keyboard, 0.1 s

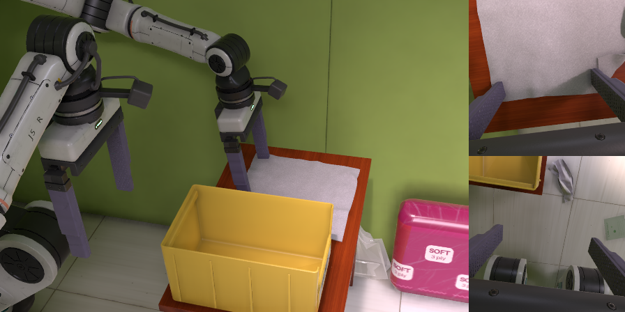R -213 554 634, 0 100 0, -28 0 -96, 128. L -3 741 949, 14 99 -4, -28 0 -96, 128. Camera 1107, -3 59 81, 100 6 0

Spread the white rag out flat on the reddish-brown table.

L> d1 r7 s3 e2 x10
